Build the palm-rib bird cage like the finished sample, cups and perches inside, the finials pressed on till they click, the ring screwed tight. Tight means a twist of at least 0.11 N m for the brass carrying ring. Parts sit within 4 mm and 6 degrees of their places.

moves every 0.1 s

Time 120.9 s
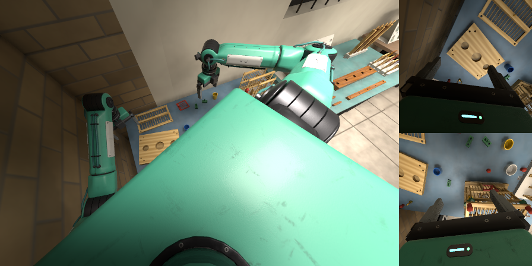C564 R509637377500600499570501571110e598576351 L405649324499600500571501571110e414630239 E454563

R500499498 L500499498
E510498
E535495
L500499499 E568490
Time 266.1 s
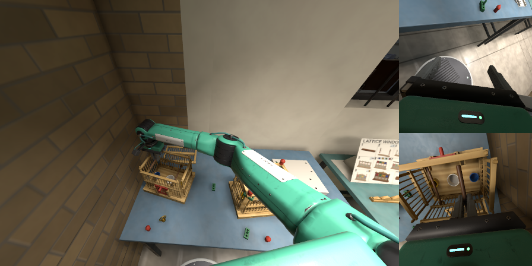C540 R438648363500600500404500528008e525591328 L491683240561569540574469441110e397625152 E490540

hold
R503500501
hold
R501499500
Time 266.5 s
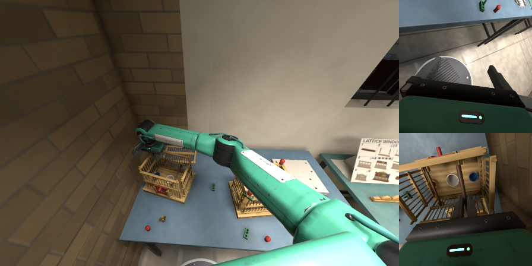C540 R437648363500600500404500529008e523591327 L491683240561569540574469441110e396625152 E490540

hold
R501499499
R501500497501501500500
R501505497
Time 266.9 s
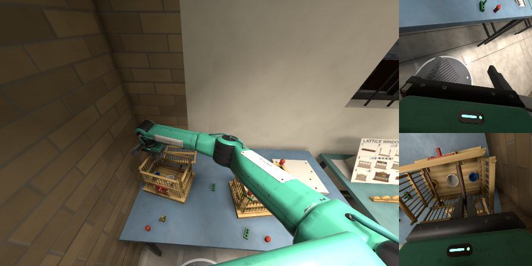C540 R437649363500600501405500530008e524591327 L491683240561569540574469441110e396625152 E490540

R501513498
R501519499
R502520499
R502521499
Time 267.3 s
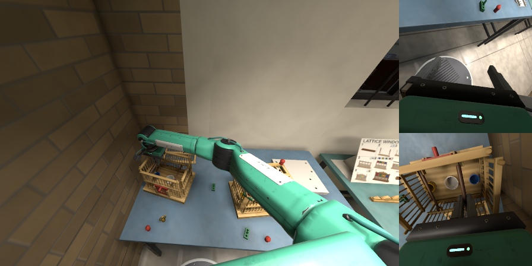C540 R437657363500600500405500530008e523594326 L491683240561569540574469441110e396625152 E490540

R501525499
R501527499
R501526499
R502521499
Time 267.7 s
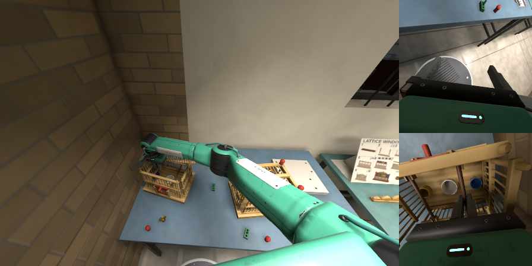C540 R437669363500600500405500530008e521599323 L491683240561569540574469441110e396625152 E490540

R502515499
R501510499
R501510499
R501507499
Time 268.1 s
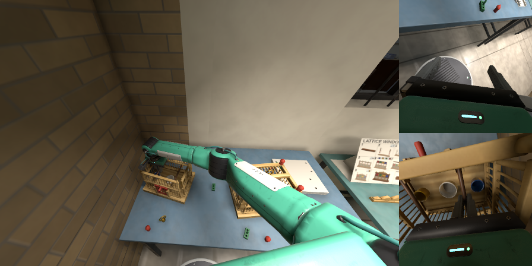C540 R437675363500600500405500530008e519602321 L491683240561569540574469441110e396625152 E490540

hold
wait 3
R502499499
R503499499
hold
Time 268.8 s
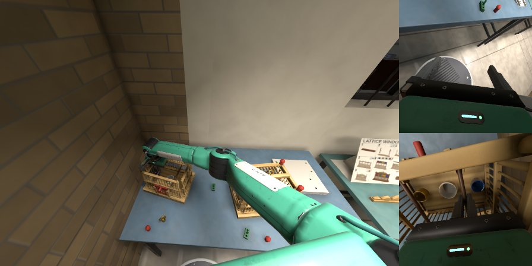C540 R438675363500600501405500530008e520602321 L491683240561569540574469441110e396625152 E490540

hold
hold
hold
R502499499500500499514
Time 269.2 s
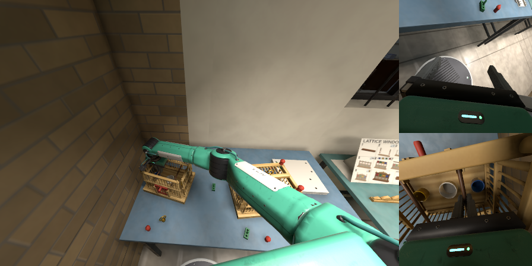C540 R438675363500600501405500530008e520602321 L491683240561569540574469441110e396625152 E490540

R502499499500500499512
hold
hold
R501497499
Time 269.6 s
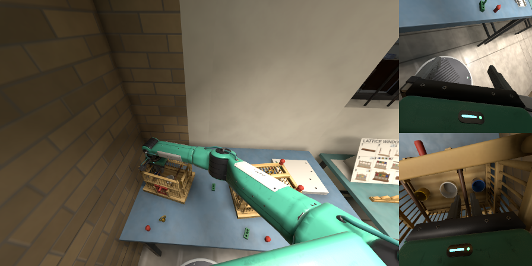C540 R438675363501600500405501530021e519602321 L491683240561569540574469441110e396625152 E490540

R501485499
R501471499
R501460499
R501455500
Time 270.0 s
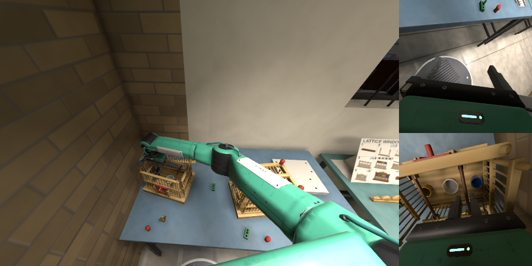C540 R438664363501600501405500530020e522598324 L491683240561569540574469441110e396625152 E490540

R500454500
R500457499
R502470499500497500500
R504482500500492500500
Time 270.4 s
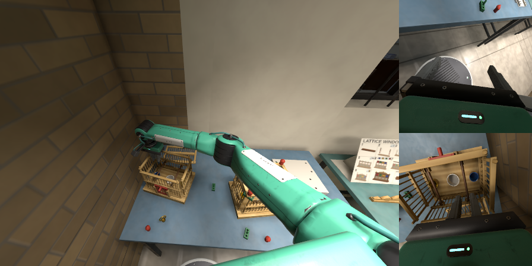C540 R438647363501600501404500528020e525590328 L491683240561569540574469441110e396625152 E490540

R509490504499483500500
R515493508499475500500
R526495514500470500500
R535496519500467500500
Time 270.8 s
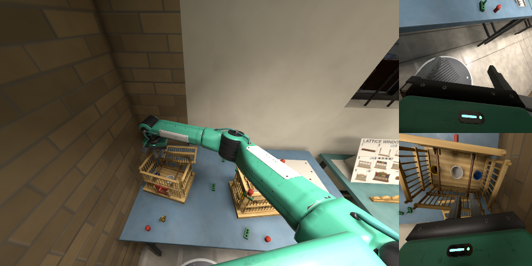C540 R444644367500600501400500494020e531587331 L491683240561569540574469441110e396625152 E490540

R542497522500465499500
R547499524500465499500
R551501525499465500500
R554502526499465500524
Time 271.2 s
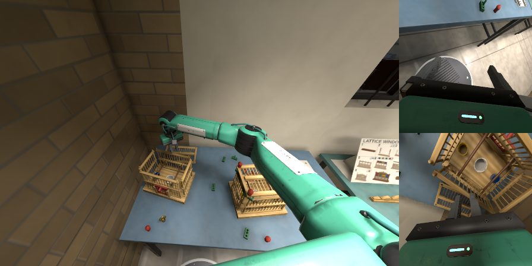C540 R464644377500600500417500444020e547585335 L491683240561569540574469441110e396625152 E490540

R555504523500466499500e541501502
R557507522500466499500
R557511518500465500500
R558513516500465500500
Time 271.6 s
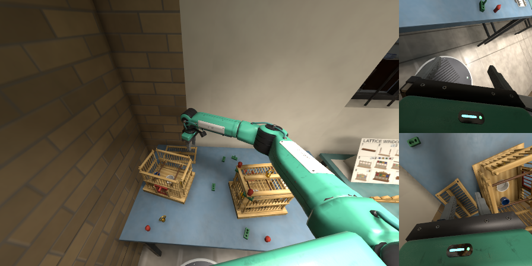C540 R488647387500600501457500410044e566585335 L491682240561569540574469441110e396625152 E490540

R557517513500465499500
R556520511500466499500
R554524510499466499500
R553527511499465499500
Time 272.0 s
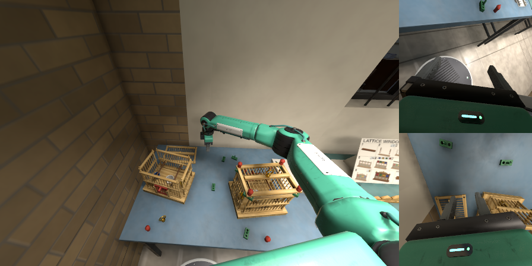C540 R513656392500600500508500400044e582587332 L491682240561569540574469441110e396625152 E490540

R549528513500465500500
R546529515500465500500
R542531516500465499500
R538534517500465499500
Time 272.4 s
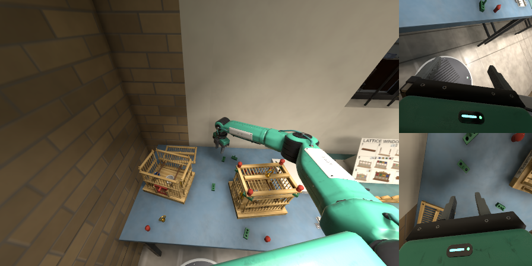C540 R533670399500600500558500418044e589590328 L491682240561569540574469441110e395625152 E490540

R531538514500466499500
R524537512500469499500
R513522506500481500500
R503506501501493500500
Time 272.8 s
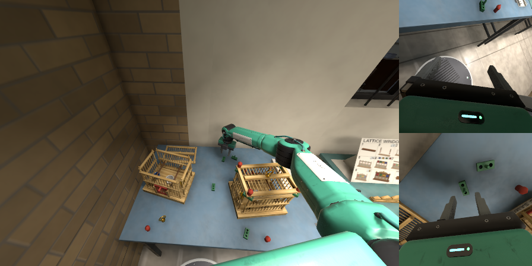C540 R544685404500600499586500449044e585596327 L491682240561569540574469441110e396625151 E490540

hold
hold
hold
hold
R499499499
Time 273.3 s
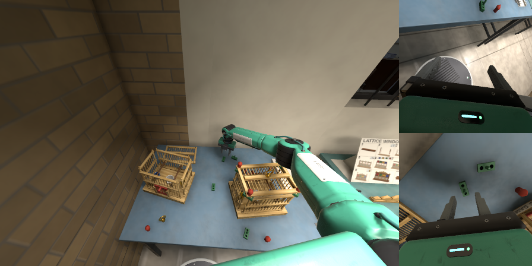C540 R544685404500600500587500450044e585596327 L491682240561569540574469441110e396625152 E490540

R498499499
hold
hold
hold
R502510500500493500500
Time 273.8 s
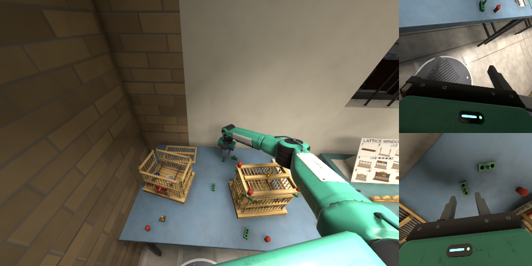C540 R543685404500600500587500450044e585596327 L491682240561569540574469441110e396625152 E490540

R503520501500487500500
R502515500500491500500
R500503500500497500500
hold
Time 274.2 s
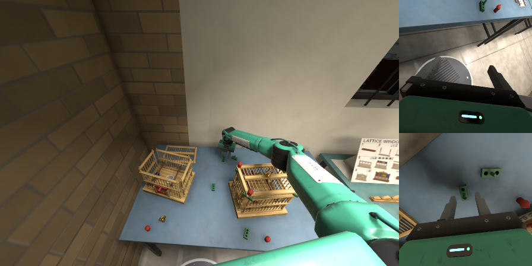C540 R544691405500600500592500461044e581599327 L491682240561569540574469441110e396625151 E490540

hold
hold
hold
R498506500
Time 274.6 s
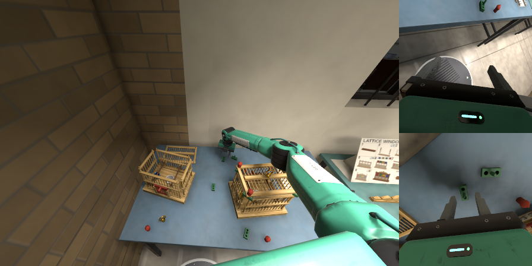C540 R544691405500600500592500461044e581599327 L491682240561569540574469441110e396625152 E490540

R496512500
R496515499
R499515500
R500516499
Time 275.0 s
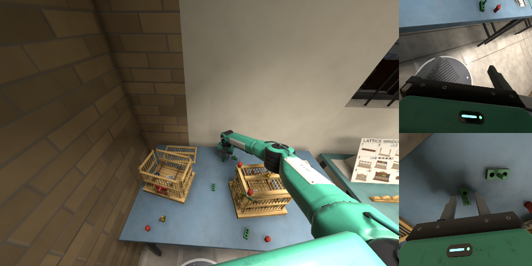C540 R543698405500600500592500461044e575603327 L491682240561569540574469441110e396625152 E490540

R501514498
R500508499
hold
hold
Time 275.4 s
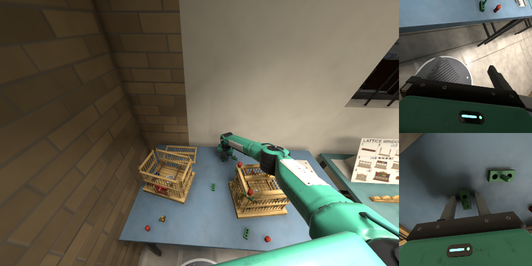C540 R543702405499600500592500461044e571605327 L491682240561569540574469441110e396625152 E490540

R501498499500500499460
R501498499500500499460
R500499499500500500460
R500499499501500500477
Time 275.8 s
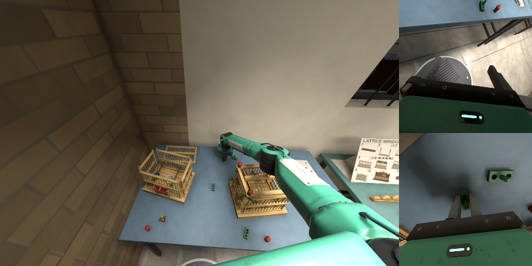C540 R543701405500600500592500461020e571605327 L491682240561569540574469441110e396625152 E490540

R500497498
R500488499500500500500
R500477499
R500473499
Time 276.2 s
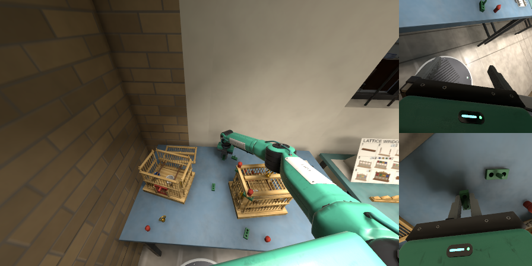C540 R543695405501600500592500461020e576602327 L491682240561569540574469441110e396625152 E490540

R500476498
R500485499
R500494499
hold
